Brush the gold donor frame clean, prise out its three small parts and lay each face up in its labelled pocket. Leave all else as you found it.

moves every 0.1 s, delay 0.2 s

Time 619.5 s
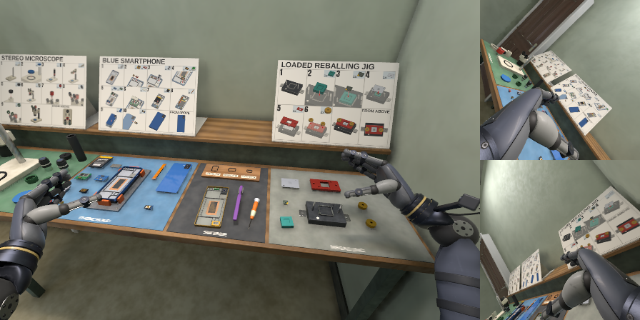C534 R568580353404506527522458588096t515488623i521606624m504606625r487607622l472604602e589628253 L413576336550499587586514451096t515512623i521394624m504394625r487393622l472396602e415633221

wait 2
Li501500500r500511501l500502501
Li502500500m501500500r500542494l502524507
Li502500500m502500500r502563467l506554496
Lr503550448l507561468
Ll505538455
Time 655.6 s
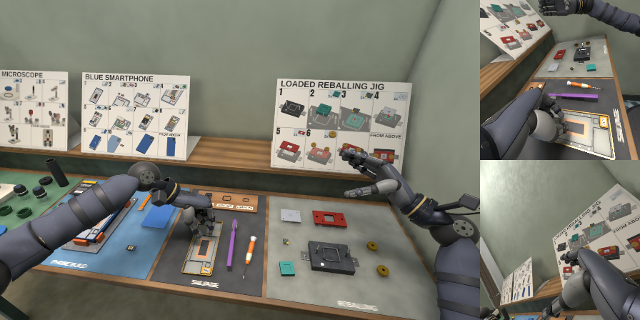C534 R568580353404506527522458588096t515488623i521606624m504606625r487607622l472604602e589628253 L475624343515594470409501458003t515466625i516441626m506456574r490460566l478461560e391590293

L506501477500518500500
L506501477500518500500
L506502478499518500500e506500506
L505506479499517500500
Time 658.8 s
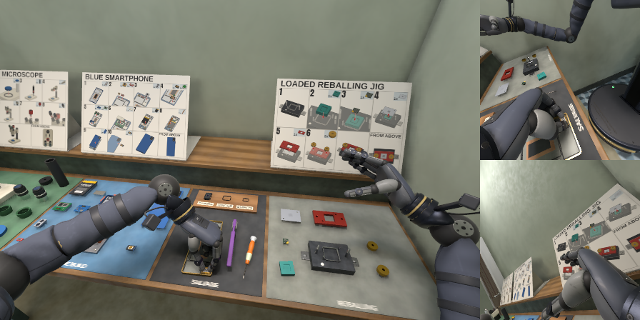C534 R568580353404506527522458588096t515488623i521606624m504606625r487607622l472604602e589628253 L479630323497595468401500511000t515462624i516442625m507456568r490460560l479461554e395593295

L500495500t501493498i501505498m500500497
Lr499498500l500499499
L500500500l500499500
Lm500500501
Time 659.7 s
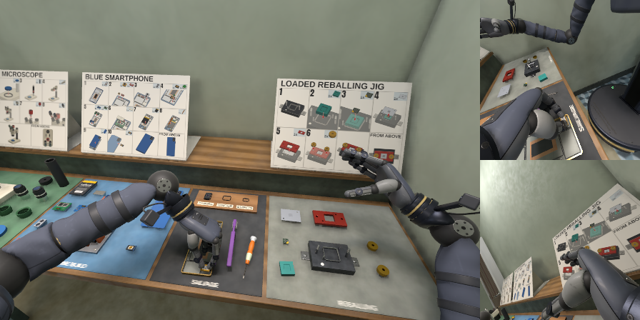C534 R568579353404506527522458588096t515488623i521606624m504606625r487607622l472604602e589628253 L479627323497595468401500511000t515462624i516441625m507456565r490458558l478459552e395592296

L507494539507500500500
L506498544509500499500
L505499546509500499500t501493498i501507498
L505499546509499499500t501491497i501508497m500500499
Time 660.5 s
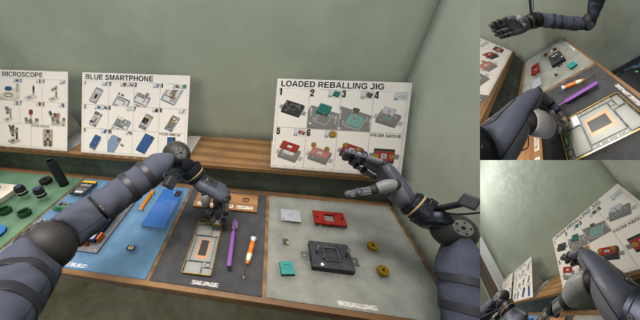C534 R568580353404506527522458588096t515488623i521606624m504606625r487607622l472604602e589628253 L483624357499599486401500510000t515462624i516441625m507456564r490458557l478459552e412588309

L507502543509499500500t502485495
L505505537508499500500
L503508525
L502508513
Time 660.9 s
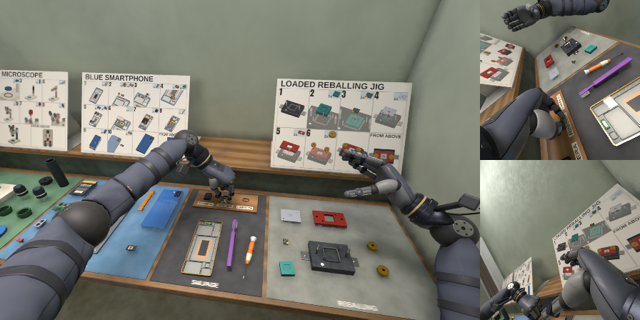C534 R568580353404506527522458588096t515488623i521606624m504606625r487607622l472604602e589628253 L487624378500600499400500510000t515461624i516441625m507455563r490457556l478459551e426582316

L500505505t502488496i502512496l500499500
L499501501501500500500t501492497i501508497
Lt501494498i501506498m500500501l501500500
Lm500501501r500500501l501501501
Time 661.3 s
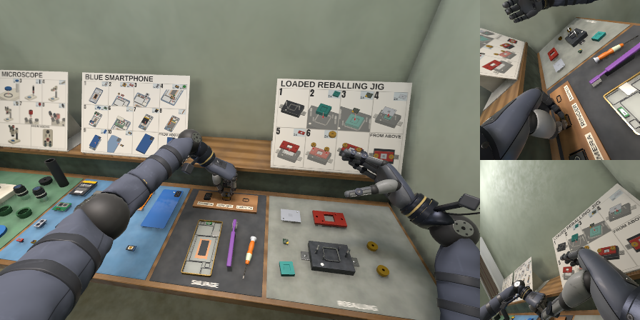C534 R568580353404506527522458588096t515488623i521606624m504606625r487607622l472604602e589628253 L488627386500600503400500510000t515461625i516441625m507455563r490457556l478459551e434580318

L500501500
L501503500500501500500m500501501
L502504500
L501504500
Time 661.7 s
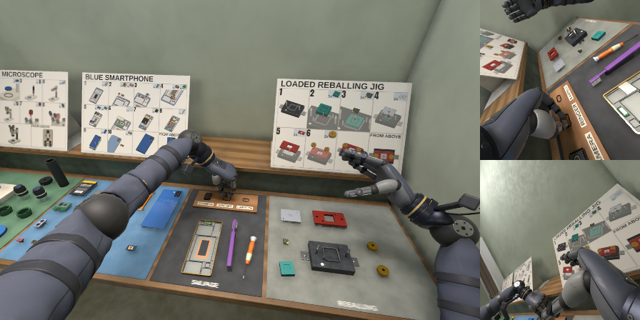C534 R568580353404506527522458588096t515488623i521606624m504606625r487607622l472604602e589628253 L488627386500600503400500510000t515462624i516441625m507455564r490457557l478459552e434580318

L500504500
hold
Lm500500501r500501501l500500501
Lt501497499i501504499m500500502r500500502
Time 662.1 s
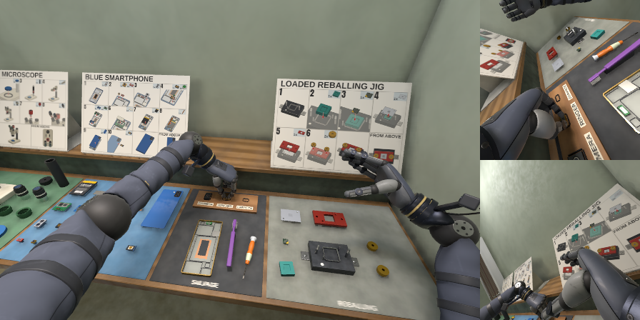C534 R568580353404506527522458588096t515488623i521606624m504606625r487607622l472604602e589628253 L488628386500600503401500511000t515462624i516441625m507456564r490457557l478459552e435581318

Lt501504500i500499500m500502504r500503504l501503503
Lt500508500i499496500m499499505r500502506l500501504
Lt500509500i499495500m499500504r500501505l500501503
Lt500507500i499495500m500500503r500500504l500500502
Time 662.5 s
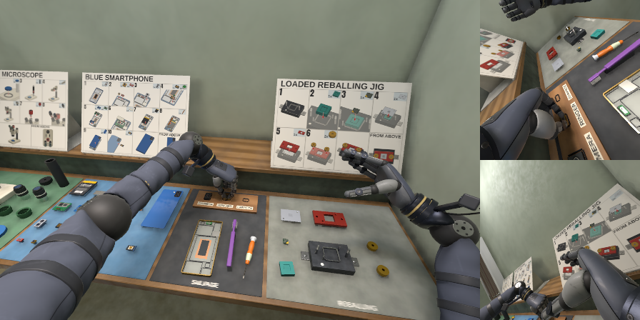C534 R568580353404506527522458588096t515488623i521606624m504606625r487607622l472604602e589628253 L488629386500600503401500511000t515462624i516441625m507457567r490458559l478460553e435581318

Lt500503500m500500502l501500502
Li500499500m500500502r500500502
Lt500499500m500500502l501500502
Lt500499500m500500502
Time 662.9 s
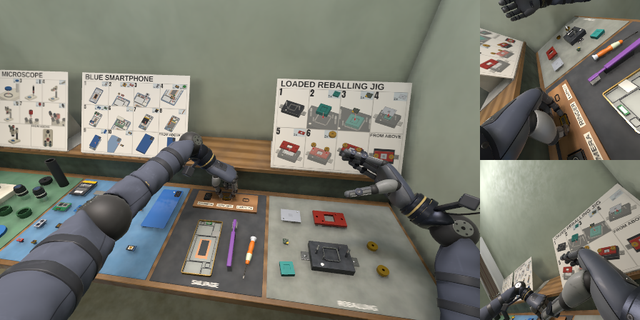C534 R568580353404506527522458588096t515488623i521606624m504606625r487607622l472604602e589628253 L488629386500600503401500511010t515471624i515436625m506457572r490460565l478461558e435581318

Lm500500502
Ll500500501
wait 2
L500496499
L499492498
L499489493
L499488488
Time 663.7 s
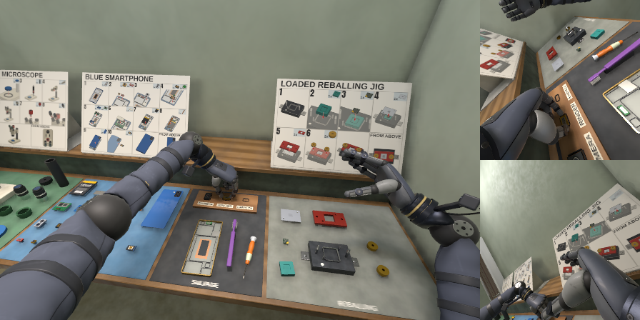C534 R568580353404506527522458588096t515488623i521606624m504606625r487607622l472604602e589628253 L488629386500600503401500511009t515470624i515436625m506457574r490460566l479461560e434581318

L498490488
L499494491
L500497495
L500499499
